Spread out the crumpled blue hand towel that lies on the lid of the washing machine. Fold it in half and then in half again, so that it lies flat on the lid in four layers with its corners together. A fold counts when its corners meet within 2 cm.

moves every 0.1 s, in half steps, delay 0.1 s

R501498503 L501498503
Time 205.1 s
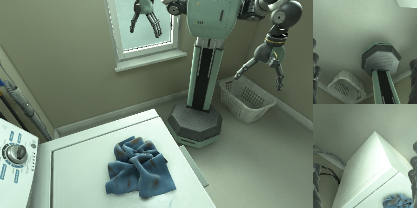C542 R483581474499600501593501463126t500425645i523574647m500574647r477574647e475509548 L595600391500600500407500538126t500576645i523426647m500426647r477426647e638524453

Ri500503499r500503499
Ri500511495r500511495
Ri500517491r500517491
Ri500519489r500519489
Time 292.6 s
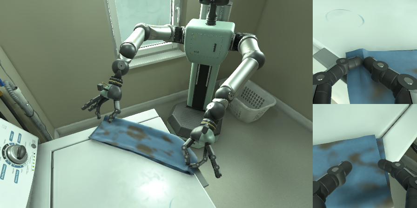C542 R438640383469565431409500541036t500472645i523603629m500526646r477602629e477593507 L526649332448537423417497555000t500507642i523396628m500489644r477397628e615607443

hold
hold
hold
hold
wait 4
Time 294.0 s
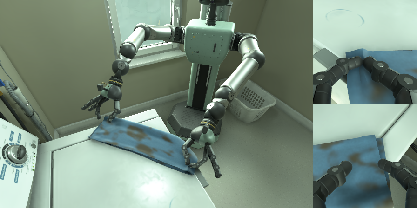C542 R438640383469565431409500541036t500472645i523603629m500526646r477602629e477593507 L526649332448537423417497555000t500507642i523396628m500489644r477397628e615607443

Lt500491495i500501501m500510496r500501501
L502498505500498500500t500515503m500492503
L500500506t500519503m500489503
Lt500521503m500488503
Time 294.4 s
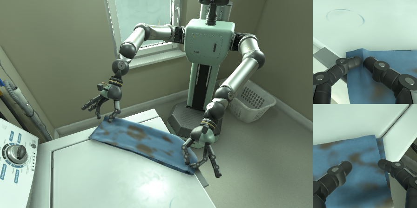C542 R438640383469565431409500541036t500472645i523603629m500526646r477602629e477593507 L526649333448537423416497554013t500515644i523397629m500484646r477398629e615607443

Lt500508502m500496501
Lt500500501
L503494503t500498500m500503499
L507478505t500494498i500502502m500510497r500502502
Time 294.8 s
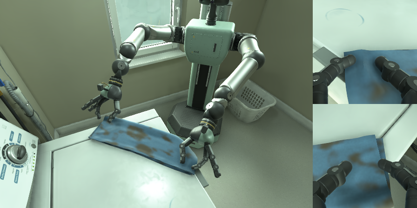C542 R438640383469565431409500541036t500472645i523603629m500526646r477602629e477593507 L525649333449537423416497554025t500523646i523397629m500480647r477398629e615607443

L512460507499502497500t500491497i500506505m500515495r500505505
R504508501503500499500 L523446513499506497500t500499500i500500499m500498501r500499500
R504518499 L538438518499512497500i500498498m500493502
R506524496503500499500 L558440523501518498500
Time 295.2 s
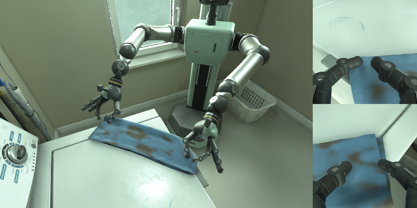C542 R438643382469566431409500541036t500472645i523603629m500526646r477602629e478594506 L530639335446537425419499558017t500519644i523399630m500485646r477399631e623599443

R505524498 L574444529500522500500r500498498
R505520498502500501500 L580446531500524500500
R504514499 L582448532500524500500
R504514501 L580448531500526500500
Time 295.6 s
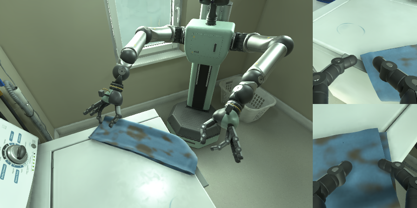C542 R439647381469567433409499541036t500472645i523603629m500526646r477602629e480597504 L546627341434537435429499571022t500520645i523397629m500481647r477399631e646589445

R501514504 L580448531501526498500r500497497
R501512504 L576450532501526498500
R501510503501500498500 L572452530500524500500
R501510503 L563460525500520500500
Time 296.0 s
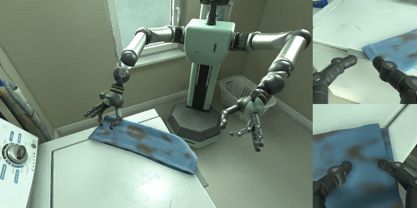C542 R439650381470567433409500541036t500472645i523603629m500526646r477602629e479598504 L562616348424537448443500583022t500520645i523397629m500481647r477399631e664586450

R501510503 L549468518500516500500
R499508504 L526482511
L507492505
hold
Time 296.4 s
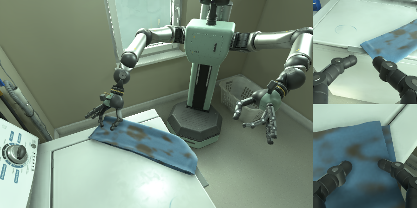C542 R439652381470567433409500541036t500472645i523603629m500526646r477602629e479599503 L569612351420537453449500586022t500520645i523397629m500481647r477399631e669585452

R501502504
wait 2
Rm500500501
hold
L497498503
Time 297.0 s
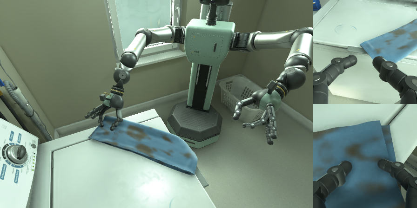C542 R439652381470567433409500541036t500472645i523603629m500526647r477602629e479599504 L569612350420537453449500586022t500520645i523397629m500481647r477399631e669585452

L495498502
Rt500500501
hold
hold
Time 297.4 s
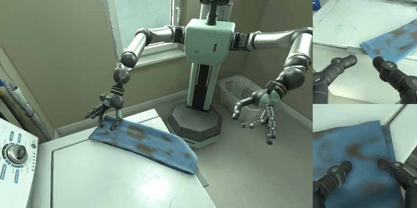C542 R439652381470567433409500541036t500472645i523603629m500526647r477602629e479599504 L568612350420537453449500586022t500520645i523397629m500481647r477399631e668585451

hold
R501506503
R501508504
R501508504500500500500
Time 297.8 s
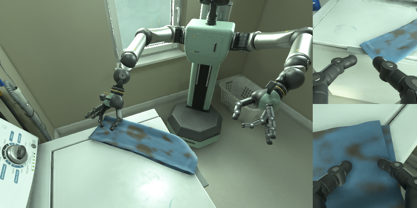C542 R439652381470567432409500541035t500473645i523603629m500526647r477602629e479599504 L568612350420537453449500586022t500520645i523397629m500481647r477399631e668585451

Rt500500499m500500499
hold
hold
R498508506499500496500
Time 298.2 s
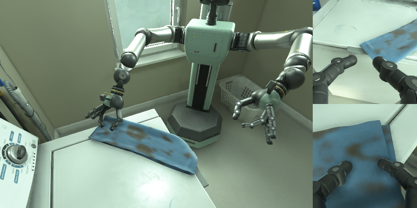C542 R439652381470567432409501541035t500473645i523603629m500526646r477602629e478599504 L569612350420537453449500586022t500520645i523397629m500481647r477399631e668585451

R498510506498500493500
hold
R500508506
Rt500503499i500498502m500495499r500498502
